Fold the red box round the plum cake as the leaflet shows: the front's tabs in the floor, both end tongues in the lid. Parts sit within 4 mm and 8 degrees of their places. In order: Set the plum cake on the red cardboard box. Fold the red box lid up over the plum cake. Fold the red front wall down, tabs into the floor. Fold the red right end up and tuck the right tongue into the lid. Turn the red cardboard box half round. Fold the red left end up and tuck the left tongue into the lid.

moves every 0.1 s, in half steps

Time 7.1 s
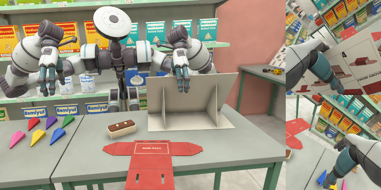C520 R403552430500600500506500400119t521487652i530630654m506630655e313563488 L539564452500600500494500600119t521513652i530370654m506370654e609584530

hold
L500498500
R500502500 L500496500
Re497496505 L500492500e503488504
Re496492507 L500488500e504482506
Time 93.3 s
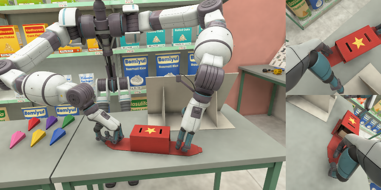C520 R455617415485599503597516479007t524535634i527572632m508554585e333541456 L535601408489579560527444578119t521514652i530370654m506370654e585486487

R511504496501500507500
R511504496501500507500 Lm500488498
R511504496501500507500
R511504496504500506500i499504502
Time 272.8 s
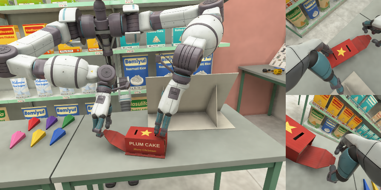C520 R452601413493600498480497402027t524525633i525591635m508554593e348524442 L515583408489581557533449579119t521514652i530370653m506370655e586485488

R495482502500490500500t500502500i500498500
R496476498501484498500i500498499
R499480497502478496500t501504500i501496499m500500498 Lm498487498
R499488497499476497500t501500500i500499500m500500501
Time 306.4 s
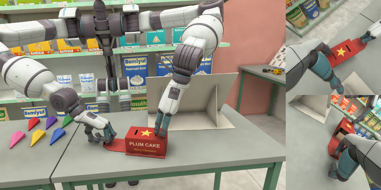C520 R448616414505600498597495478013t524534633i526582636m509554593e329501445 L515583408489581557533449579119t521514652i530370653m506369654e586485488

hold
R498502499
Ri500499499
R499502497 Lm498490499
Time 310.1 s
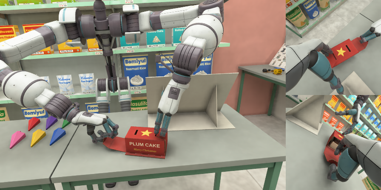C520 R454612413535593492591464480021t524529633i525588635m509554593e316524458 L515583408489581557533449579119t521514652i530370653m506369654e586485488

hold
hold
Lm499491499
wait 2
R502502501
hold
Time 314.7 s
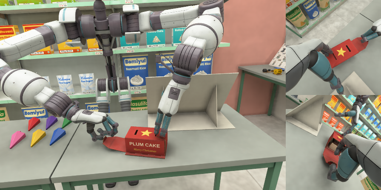C520 R454609413535593492591464480021t524529633i525588635m509554593e315522458 L515583408489581557533449579119t521514652i530370653m506370654e586485488

R503494499 Lm498492500
R503498499
R504500497
hold
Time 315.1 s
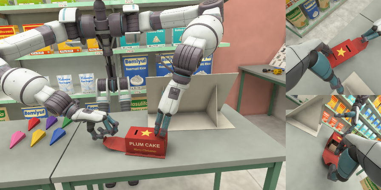C520 R455608413535593492591464480021t524529633i525588635m509554593e316521457 L515583408489582557533449579119t521514652i530370653m506370655e586485488

R504502497
R505502498
hold
Lm498491499
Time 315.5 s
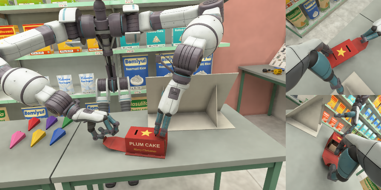C520 R456608413535593492591464480021t524529633i525588635m509554593e316521457 L515583408489582557533449579119t521514652i530370653m506370655e586485488

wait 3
R504502497
R506502496e504496496
Lm499490498
R504502497
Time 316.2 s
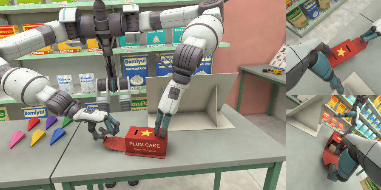C520 R456608413535593492591464480022t524529633i525588635m509554593e317520456 L515583408489582557533449579119t521514652i530370653m506370655e586485488

R504502497
Lm498490499
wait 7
Lm498490500
hold
hold
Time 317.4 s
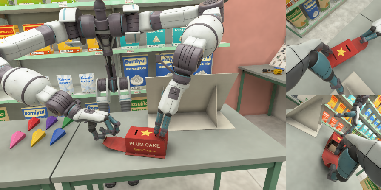C520 R457608413535593492591464480022t524529633i525588635m509554593e317520456 L515583408489582557533449579119t521514652i530370653m506370655e586485488

R498504499 Lm498490499
R496506498 L500514504
R496506500
R496508500
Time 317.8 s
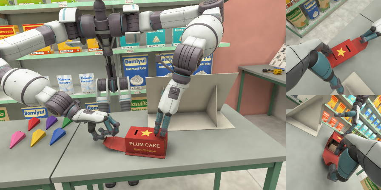C520 R456609413535593492591464480022t524529633i525588635m509554593e317521457 L515583408489582557533449580119t521514652i530370653m505370655e586485489

R496512500 L501512503m499490498
R496514500
R496514498 L501514503
R499514497
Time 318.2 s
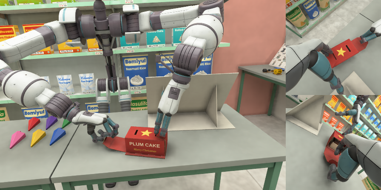C520 R455611413535593492591464480022t524529633i525588635m509554593e316524458 L515583408489581557533449579119t521514652i530370653m506369655e586485488

R499512497
R501508498
hold
R501502498
hold
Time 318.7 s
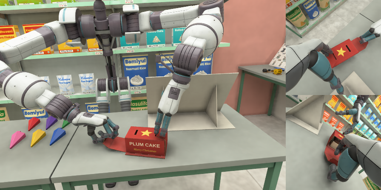C520 R455612413535593492591464480022t524529633i525588635m509554593e316525459 L515583408489581557533449579119t521514652i530370653m506369654e586485488

hold
R504502497
R506502496
R506500496e505494494
R506498496
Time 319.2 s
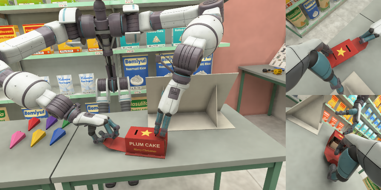C520 R456612413535593492591464480022t524529633i525588635m509554593e317525458 L515583408489581557533449579119t521514652i530370653m506369654e586485488

R508494497
R505492498
R504488497
R505486498e502482492
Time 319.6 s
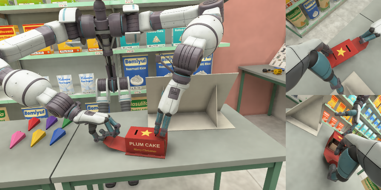C520 R457610412535593492591464480022t524529633i525588635m509554593e318522457 L515583408489581557533449579119t521514652i530370653m506369654e586485488

R508482497e505478491 Lm499491498
R509480496e505476489
R513474496
R517474497e514466482
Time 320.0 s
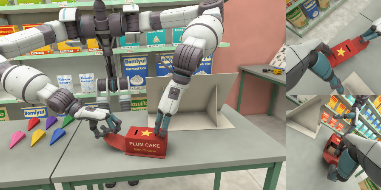C520 R459605412535593492591464480022t524529634i525588635m509554593e319517454 L515583408489581557533449579119t521514652i530370653m506369654e586485488

R522468493 Lm499491499
R524468492502500501500
R528472494501500503500t500500499e516486486 Lm499492500
R530476493501500503500 L501514503
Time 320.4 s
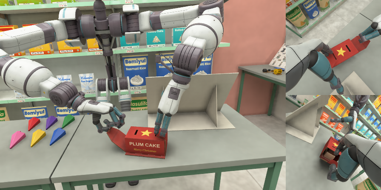C520 R464598411534594492592465480022t524529633i525588635m509554593e322511451 L515583408489581557533449579119t521514652i530370653m506369654e586485488

R531480491501500503500
R534480490503500504500
R536484491502500505500t501501501 L501514503
R536486491500500504500
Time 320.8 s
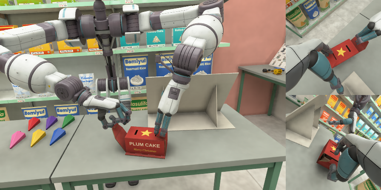C520 R470593410531595493593468480022t524529633i525588635m509554593e327509447 L515583408489582557533449579119t521514652i530370653m506370654e586485488

R537490489500500504500
R535494489502500505500 Lm498491500
R533496492
R529496492500500504500
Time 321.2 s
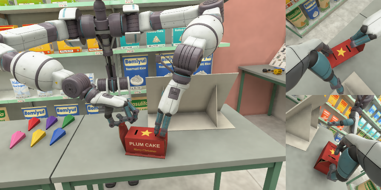C520 R477591408528596494594471479022t525529633i525588635m509554593e334508444 L515583408489582557533449580119t521514652i530370653m506370655e586485488

R526496493
R524494492501500503500t500501501e523492489
R521498495501500503500
R519498494501500503500t499501500
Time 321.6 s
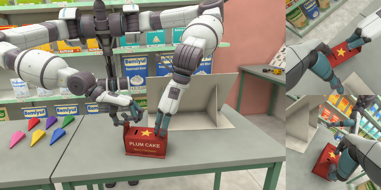C520 R482590407526596494594474479022t525529634i525588635m509554593e339507442 L515583408489582557533449580119t521514652i530370653m506370655e586485488

R514502494501500503500 L501514503
R513502493500500504500 Lm498490498
R512504495502500505500
R512504495502500505500
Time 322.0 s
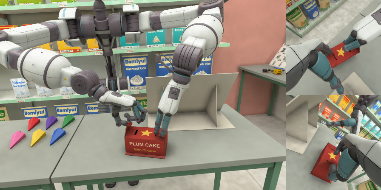C520 R484590407523597495595477479022t524528634i525588635m509554593e343507440 L515583408489582557533449579119t521514652i530370653m506370655e586485488

R512506495502500505500t500501499
R513508496502500505500 L501512503
R512510495501500507500 L501514503m499490499
R512512495501500507500
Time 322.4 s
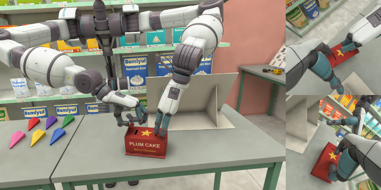C520 R486591406518598496596481479022t525528633i525588635m509554593e346506439 L515583408489581557533449579119t521514652i530370653m505370654e586485488

R510510494502500505500
R509510496502500505500t499501500
R509510496
R509510496500500504500
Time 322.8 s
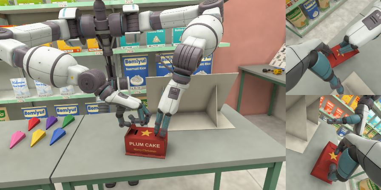C520 R487593406515599497596485478021t524529633i525588635m509554593e350505437 L515583408489582557533449579119t521514652i530370653m506370654e586485488

R506510496 Lm499491499
R504510496501500503500
R502508496
Rt499500501
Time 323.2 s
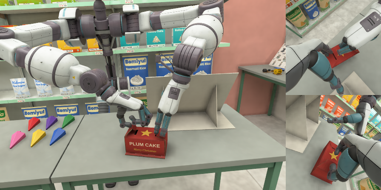C520 R488593406513599497597487478021t524529632i525588635m509554593e352505437 L515583408489582557533449579119t521514652i530370653m506370654e586485488

Lm499491499
hold
Rt499500501
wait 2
Rt499500501
R502508496
R504510497t500500501
R505512498501500503500e511496496
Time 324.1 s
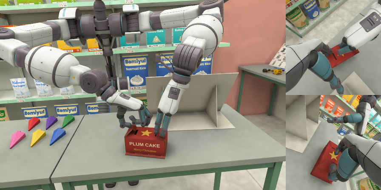C520 R488594405513599497597487478021t524529633i525588635m509554593e352505437 L515583408489582557533449579119t521514652i530370653m506369654e586485488

R506512496
R504510496
R503512495502500501500t500500501
R503512495501500503500
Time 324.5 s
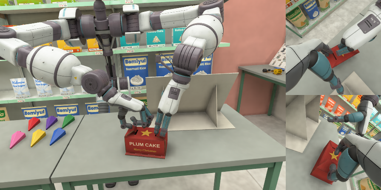C520 R489594405511599497597488478022t524529633i525588635m509554593e354504436 L515583408489582557533449579119t521514652i530370653m506369654e586485488

R502512496t500500501
R501510498
R501510498
R499510497
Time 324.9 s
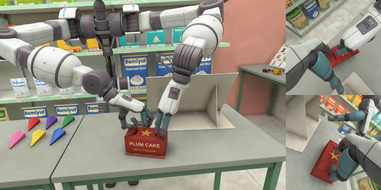C520 R489595405510599497597489478021t524529634i525588635m509554593e355505436 L515583408489582557533449579119t521514652i530370653m506370654e586485488

R498510499502500501500
hold
R498508499t500498501
R496508498
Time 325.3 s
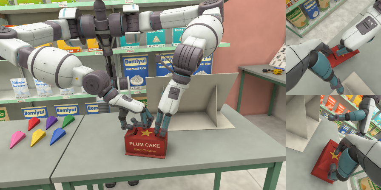C520 R489596405510599498597490478020t524530633i525588635m509554593e355505436 L515583408489582557533449579119t521514652i530370653m506370654e586485488

Rt500497501
hold
Rt500497501
Rt500497501
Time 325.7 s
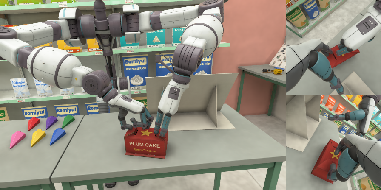C520 R488596405510599498597490478021t524529633i525588635m509554593e354505436 L515583408489582557533449579119t521514652i530370653m506370654e586485488

Rt500497501
Rt500497501
Rt500497501
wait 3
R501508498
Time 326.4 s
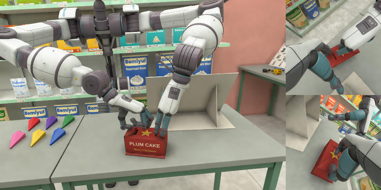C520 R488596405510600498597490478022t524528633i525588635m509554593e354505436 L515583408489582557533449579119t521514652i530370653m506370654e586485488

Rt500498502
R500508500
R498510499
hold
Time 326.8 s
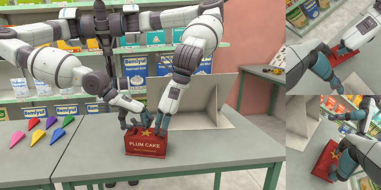C520 R488596405510600498597490478022t524528634i525588635m509554593e354505436 L515583408489582557533449579119t521514652i530370653m506370654e586485488

R498510499
R498508499 Lm499492498
hold
R498508499t501498501
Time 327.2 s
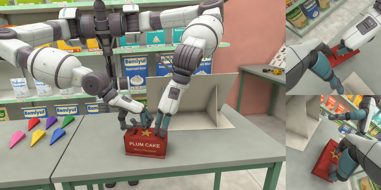C520 R488596405510600498597490478022t524529634i525588635m509554593e354505436 L515583408489581557533449579119t521514652i530370653m506370654e586485488

Lm499492499
Lm499492500
hold
L501514503
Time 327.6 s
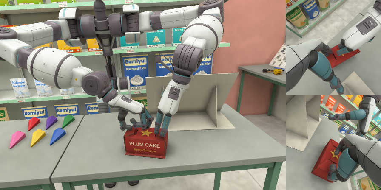C520 R488596405510600498597490478022t524529633i525588635m509554593e354505436 L515583408489581557533449579119t521514652i530370653m506370654e586485488

hold
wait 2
Lm498491500
hold
hold
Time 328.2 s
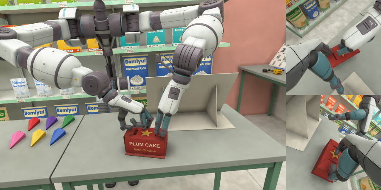C520 R488596405510600498597490478022t524529633i525588635m509554593e354505436 L515583408489582557533449580119t521514652i530370653m506370655e586485488

Rt501498500
hold
L501514503
hold
hold
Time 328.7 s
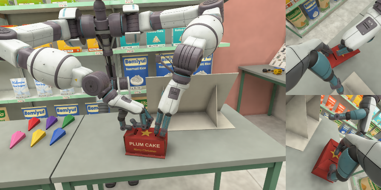C520 R488597405510599498597490478022t524528633i525588635m509554593e354505436 L515583408489582557533449579119t521514652i530370653m506370655e586485488

hold
Rt500499501
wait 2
R501504498
Lm498490499
R504504497
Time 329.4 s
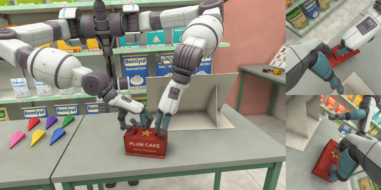C520 R488596405510599498597490478022t524528633i525588635m509554593e354505436 L515583408489582557533449579119t521514652i530370653m506370655e586485488

R504504497
R504504497t501500500
R504504497t500500499
R504504497 Lm499490498
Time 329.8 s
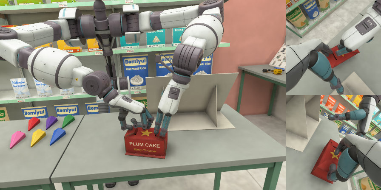C520 R489596405510600498597490478022t524529632i525588635m509554593e355505436 L515583408489582557533449579119t521514652i530370653m506370655e586485488

R504504497
hold
hold
L501512503
hold
L501514503
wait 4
Lm499491499
Rt499501500
hold
hold
Rt500500501
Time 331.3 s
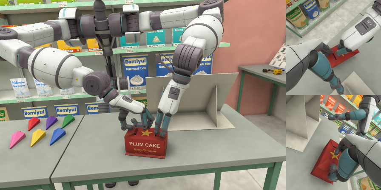C520 R489596405510599498597490478021t524529632i525588635m509554593e355505436 L515583408489581557533449579119t521514652i530370653m506369654e586485488

Lm498491500
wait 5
L501514503
hold
hold
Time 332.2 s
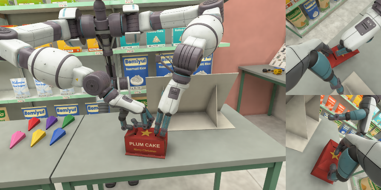C520 R489596405510599498597490478021t524529632i525588635m509554593e355505436 L515583408489582557533449579119t521514652i530370653m506370655e586485489

Lm499491498
hold
hold
hold
Rt501499501
hold
hold
hold
hold
hold
hold
Lm499492499
hold
hold
Rt500499501
hold
Lm498492500
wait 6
R501506498
